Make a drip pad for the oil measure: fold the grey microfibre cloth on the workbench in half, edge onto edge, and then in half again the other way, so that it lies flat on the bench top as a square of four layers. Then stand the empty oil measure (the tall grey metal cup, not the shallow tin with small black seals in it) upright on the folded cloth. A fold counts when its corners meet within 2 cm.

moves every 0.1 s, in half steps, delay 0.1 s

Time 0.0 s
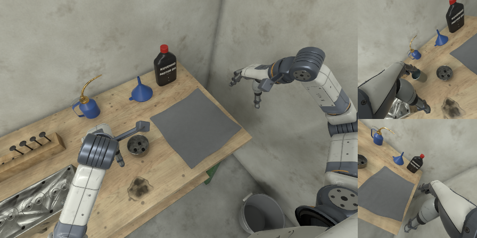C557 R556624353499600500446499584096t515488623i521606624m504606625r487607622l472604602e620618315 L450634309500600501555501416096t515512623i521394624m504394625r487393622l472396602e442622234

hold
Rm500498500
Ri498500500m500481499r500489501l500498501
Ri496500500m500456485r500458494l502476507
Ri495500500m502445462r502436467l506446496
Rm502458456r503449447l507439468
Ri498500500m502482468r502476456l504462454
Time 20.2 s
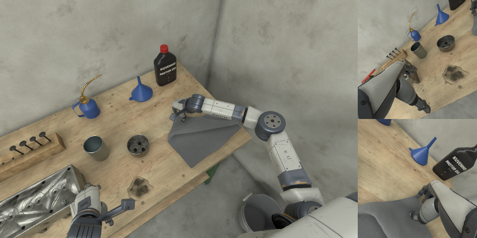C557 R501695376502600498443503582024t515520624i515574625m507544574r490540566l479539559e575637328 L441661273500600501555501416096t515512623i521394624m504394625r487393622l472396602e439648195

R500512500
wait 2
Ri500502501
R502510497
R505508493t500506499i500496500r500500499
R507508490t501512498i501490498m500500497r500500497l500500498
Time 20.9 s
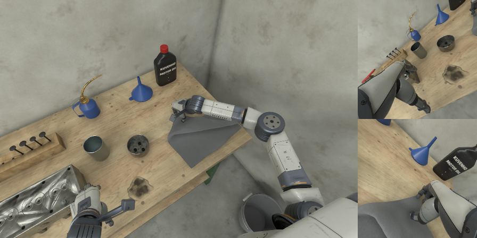C557 R501695376502600499443502582024t515520624i515573625m507544574r490540566l479539559e575638328 L441661273500600501555501416096t515512623i521394624m504394625r487393622l472396602e439648195

R508508489t501515497i502486497
R508508489t501512498i502487498m500500497r500500497l501500497
R509504491t501508499i501492499m500500497r500500497
R507504493t500505499i500495499m500500497r500500497l501501498
R506504492t500505499i500495499m500500497r500500497l500500498
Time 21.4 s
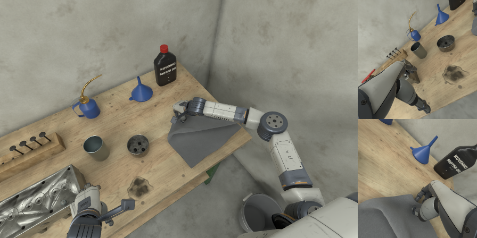C557 R502695374502600498443503582000t516536622i517558623m507544569r490540562l479539556e577637328 L441661273500600501555501416096t515512623i521394624m504394625r487393622l472396602e439648195

R506504492t500505499i500495499m500500497r500500497l500500498
R506502492m500500497l500500498
R507502493t501505499i501495499m500500497r500501497l500501498e507492500
R507504493t501506499i501494499m500500497l500501498
R505504493m500501498l500501498
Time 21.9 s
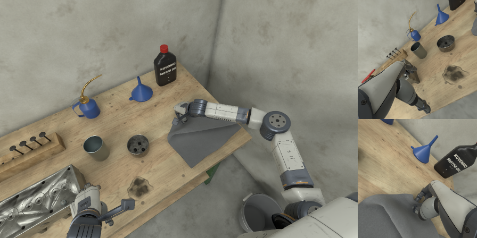C557 R503695372502600498443503582000t516538622i517557623m507544565r490540558l479540553e579636328 L441661273500600501555501416096t515512623i521394624m504394625r487393622l472396602e439648195

R503504495t501507498i501493498m500501498r500501499
R503504495t501508498i501492498l500501499
Rr499501499
Rr499501499
Rt501509497i502491497r499502499
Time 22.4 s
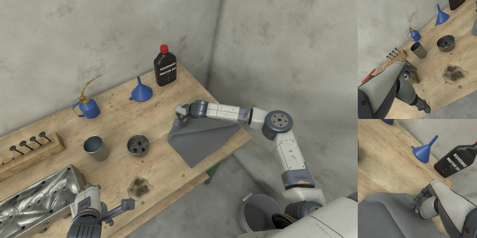C557 R504695371502600498443503582000t516538623i517556624m507545562r490542556l478542551e580636328 L441661273500600501555501416096t515512623i521394624m504394625r487393622l472396602e439648195

hold
Ri501491497
hold
R501504498
R503494495502502501500
R504478488503504502500
R506456477509508504500t501510497i502491497
R508436464514512505500
